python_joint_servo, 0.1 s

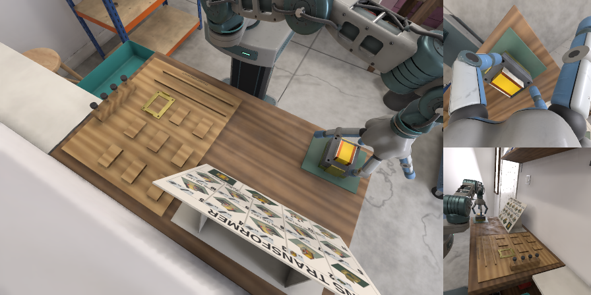R joints -11 -63 63 40 -1 77 73, 366 551 80, 0 0 -100, 100 4 0, 87, tips 0 -53 157, 124 0 138, 0 53 158, -124 0 138. Torso joints 589. Base. Camera 758 335 617, -37 -21 -91, -51 86 1
arm.servo_j([-0.199, -1.098, 1.094, 0.697, -0.016, 1.348, 1.276])
arm.gripper.move(0.087)
arm.move_thumb(0.000, -0.053, 0.157)
arm.move_index(0.124, 0.000, 0.138)
arm.move_middle(0.000, 0.053, 0.158)
arm.move_ring(-0.124, 0.000, 0.138)
torso.move(0.589)
base.move(0.000, 0.000, 0.000)

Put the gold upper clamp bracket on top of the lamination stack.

arm.servo_j([-0.203, -1.092, 1.078, 0.685, -0.020, 1.377, 1.278])
torso.move(0.592)
